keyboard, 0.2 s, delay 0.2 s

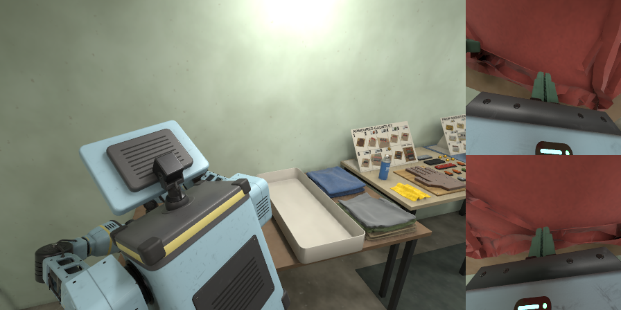R -520 859 984, -14 99 0, 18 3 -98, 2. L -511 858 828, -5 97 24, 18 25 -95, 2. Base. Camera 906, -4 40 92, 100 9 0

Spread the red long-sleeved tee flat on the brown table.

R> a18 r7 s3 j2 x2 L> a15 r7 s2 x2
